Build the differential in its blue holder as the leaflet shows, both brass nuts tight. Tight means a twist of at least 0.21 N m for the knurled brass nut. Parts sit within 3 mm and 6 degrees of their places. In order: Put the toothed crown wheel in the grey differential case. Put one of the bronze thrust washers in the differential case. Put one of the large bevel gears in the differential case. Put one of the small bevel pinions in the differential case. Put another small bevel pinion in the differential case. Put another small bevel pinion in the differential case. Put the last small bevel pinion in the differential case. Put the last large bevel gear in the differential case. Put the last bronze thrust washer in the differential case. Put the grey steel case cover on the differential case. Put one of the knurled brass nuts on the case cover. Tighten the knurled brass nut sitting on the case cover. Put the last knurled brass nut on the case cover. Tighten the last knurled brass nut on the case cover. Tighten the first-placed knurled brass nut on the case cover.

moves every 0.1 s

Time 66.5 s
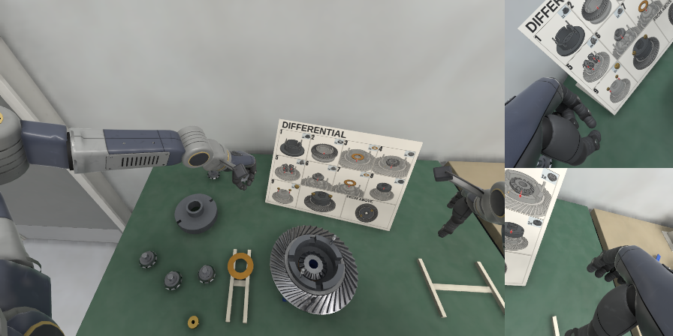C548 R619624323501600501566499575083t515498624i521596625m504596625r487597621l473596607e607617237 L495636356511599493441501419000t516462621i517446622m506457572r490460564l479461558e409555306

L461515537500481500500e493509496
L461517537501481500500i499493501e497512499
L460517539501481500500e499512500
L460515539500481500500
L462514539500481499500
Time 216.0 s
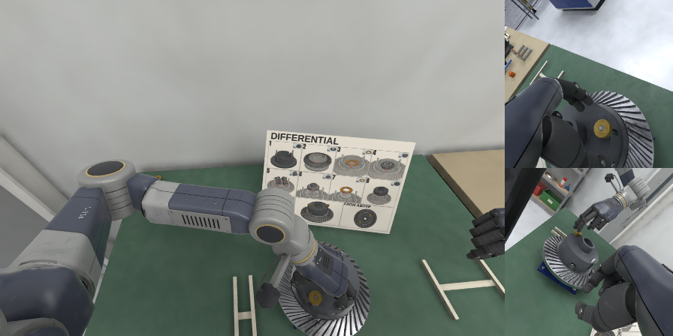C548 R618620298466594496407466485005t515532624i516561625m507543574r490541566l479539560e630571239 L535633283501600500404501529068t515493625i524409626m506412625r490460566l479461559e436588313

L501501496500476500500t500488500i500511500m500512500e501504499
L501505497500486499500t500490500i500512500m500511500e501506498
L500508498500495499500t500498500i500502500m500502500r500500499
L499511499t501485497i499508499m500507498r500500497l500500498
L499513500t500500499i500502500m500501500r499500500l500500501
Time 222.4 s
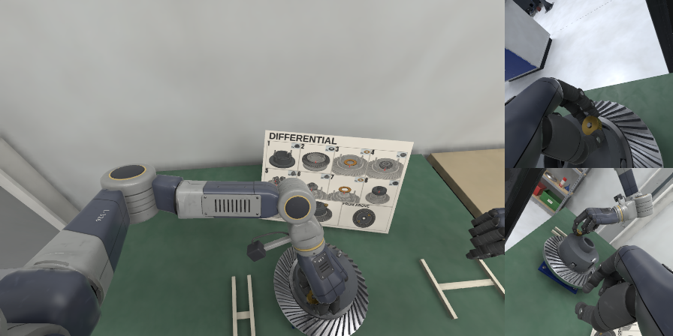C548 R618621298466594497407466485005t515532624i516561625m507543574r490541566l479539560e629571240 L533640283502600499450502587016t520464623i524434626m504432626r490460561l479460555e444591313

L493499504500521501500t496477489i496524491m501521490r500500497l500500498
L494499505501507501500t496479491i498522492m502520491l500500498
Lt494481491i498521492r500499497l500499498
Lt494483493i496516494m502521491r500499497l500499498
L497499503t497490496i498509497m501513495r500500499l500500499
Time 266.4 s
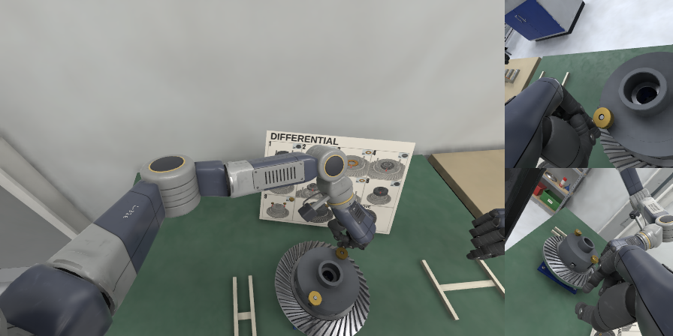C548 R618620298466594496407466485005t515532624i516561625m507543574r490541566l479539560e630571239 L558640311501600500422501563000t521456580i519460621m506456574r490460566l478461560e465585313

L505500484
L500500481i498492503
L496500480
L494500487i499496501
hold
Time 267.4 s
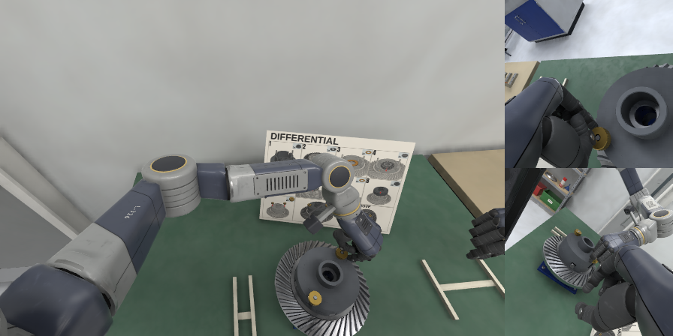C548 R618620298466594496407466485005t515532624i516561625m507543574r490541566l479539560e630571239 L559640305501600500422501563000t521456580i517448625m506456574r490460566l478461560e465585313

Li500503499
Li500502500
L499500500i500503499
Li500503499
L498500499i501504499
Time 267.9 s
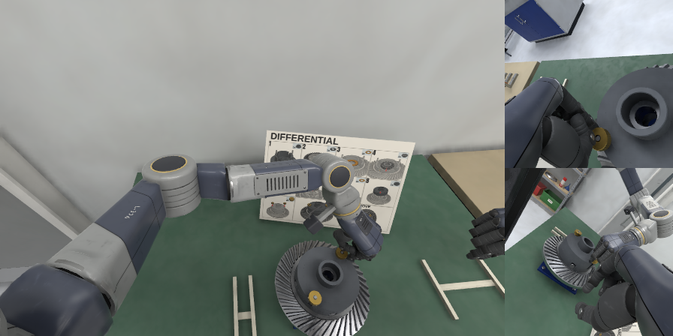C548 R618620298466594496407466485005t515532624i516561625m507543574r490541566l479539560e630571239 L559640305502600500422501563000t521456580i517451625m506456574r490460566l478461560e465585314

L494500499i500502499
L489499500i500502499
L486499499i501504499
L485500498i501508498
L485500497i502512496
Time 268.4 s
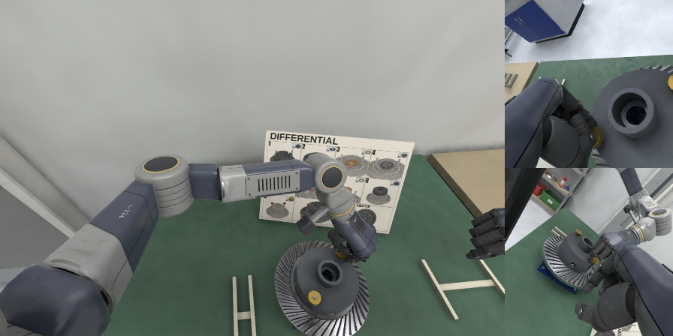C548 R618620298466594496407466485005t515532624i516561625m507543574r490541566l479539560e630571239 L555639304502600499422502563000t521456580i516444627m506456574r490460566l478461560e460586314

L486500497
L488500502
L491500506i501505498e494498501
L497500508i500501500e500497501
L504500509i500499501e507497500
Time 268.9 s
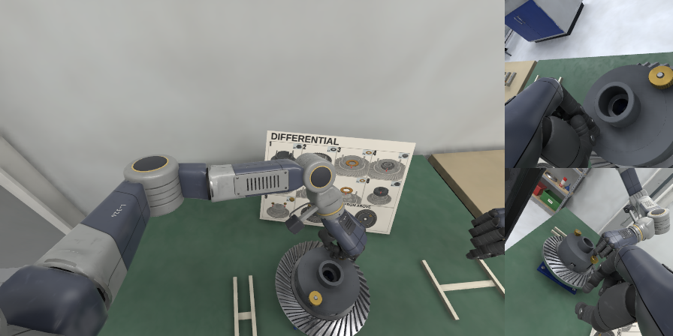C548 R618620298466594496407466485005t515532624i516561625m507543574r490541566l479539560e630571239 L551640305502600500422502563000t521457580i518457623m506456574r490460566l478461560e457586314

L509499509
L511499511i499497501
L514499510
L515499507i498492503
L515499501i498491504
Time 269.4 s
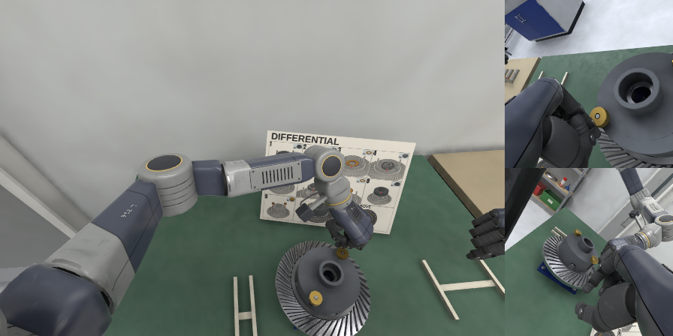C548 R619620298466594496407466485005t515532624i516561625m507543574r490541566l479539560e630571239 L557640311501600500422501563000t521456580i518459622m506456574r490460566l478461560e465585314

L512499496i498490504
L508498493
L505498493i500499500
L499499493i500502499
L492499493
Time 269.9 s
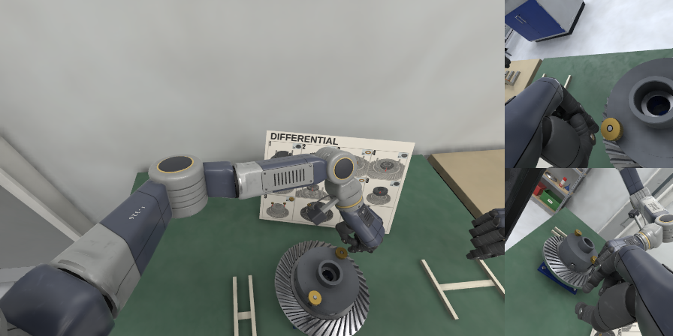C548 R618620298466594497407466485005t515532624i516561625m507543574r490541566l479539560e630571239 L561639309501600500422501563000t521456580i517453624m506456574r490460566l478461560e468585313

L488500492
L487500491e488500503
L484501488e487500503
L481501488e486501502
L480501491i501507498
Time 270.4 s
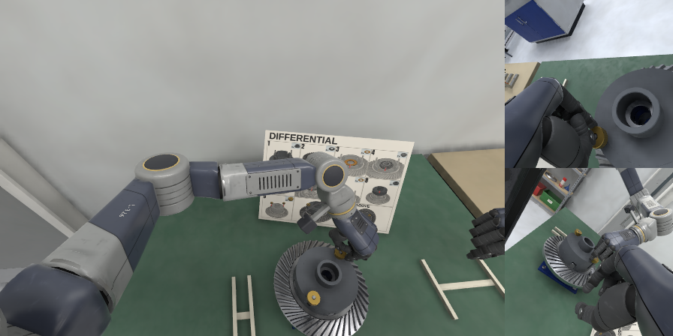C548 R618620298466594497407466485005t515532624i516561625m507543574r490541566l479539560e629571239 L555639304502600500422502563000t521456580i516446626m506456574r490460566l478461560e460585315

L482501496i501508498
L487501502i501507498
L493501506i500501500
L499500508i500499500
L504499509i500498501
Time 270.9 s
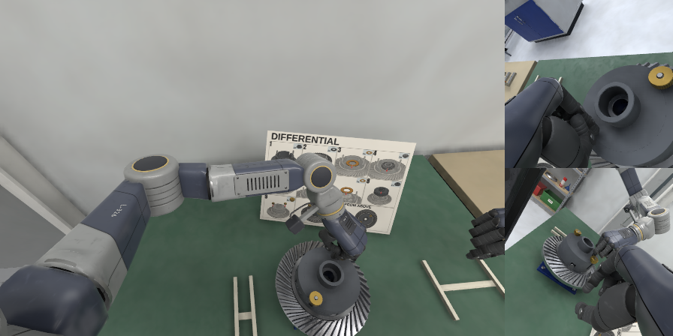C548 R618621298466594496407466485005t515532624i516561625m507543574r490541566l479539560e630571239 L551640305502600500422502563000t521456580i518454624m506456574r490460566l478461560e457586314

L507499510i500498501
L511499514i499495502
L515499512
L517499508i499494502
L516500500i498493502
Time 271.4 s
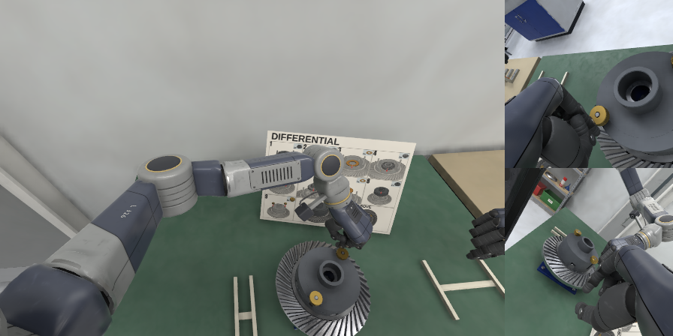C548 R619620298466594496407466485005t515532624i516561625m507543574r490541566l479539560e631571239 L556640311501600500422501563000t521456580i518457623m506456574r490460566l478461560e465585314

L512499495i499495501
L505498496i499498501
Li500498501
hold
L499500500
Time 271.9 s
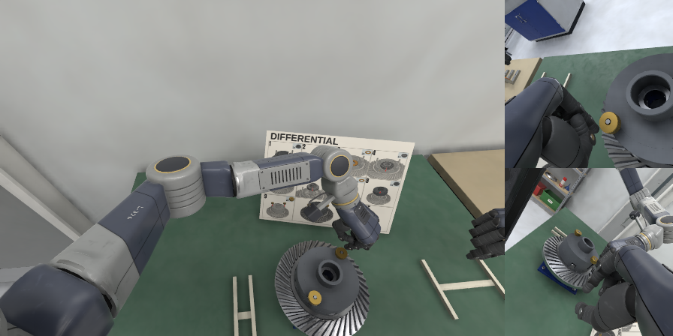C548 R618620298466594497407466485005t515532624i516561625m507543574r490541566l479539560e630571239 L560639311502600500422501563000t521456580i517452624m506456574r490460566l478461560e467585313

hold
L500499498
L502499496e503496500
L503500493
L499500492
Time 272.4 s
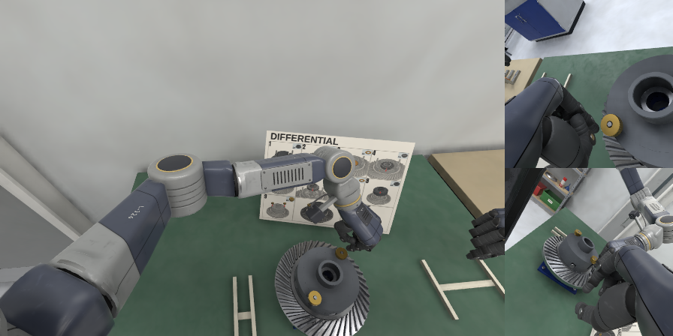C548 R618621298466594496407466485005t515532624i516561625m507543574r490541566l479539560e630571239 L561640310501600500422501563000t521456580i518452625m506456574r490460566l478461560e468584313

L493499491
L488498492
L486499492
L485500490
L483500490i500505499
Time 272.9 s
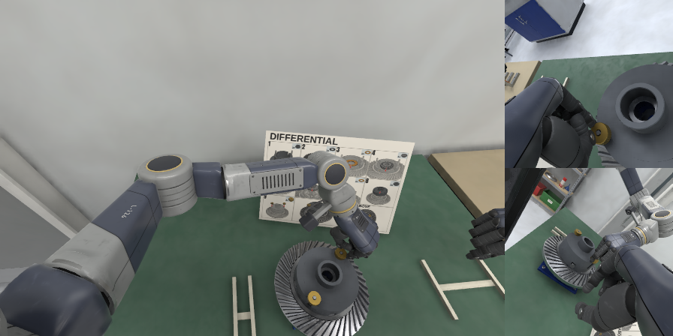C548 R618621298466594496407466485005t515532624i516561625m507543574r490541566l479539560e629571239 L557639305502600500422502563000t521456580i516444627m506456574r490460566l478461560e462585314

L483501492i501511497
L484501496i502512497
L487501501i502511497
L492501506i501507497e495499501
L498501508i500499500e502497501
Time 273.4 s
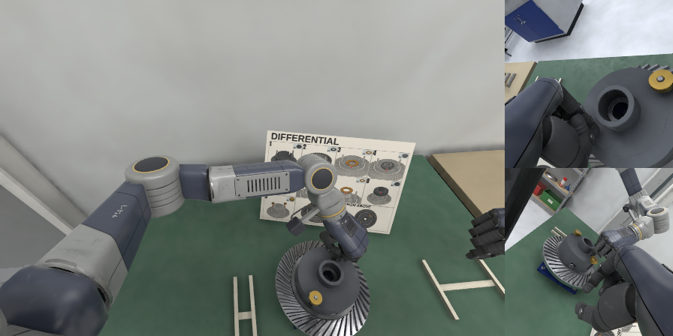C548 R618620298466594496407466485005t515532624i516561625m507543574r490541566l479539560e630571239 L551640304502600500422502563000t521456580i518455623m506456574r490460566l478461560e457586314

L504500509i500499500e507497500
L508499510i499495502
L511499512
L515499510
L517500506i498491503
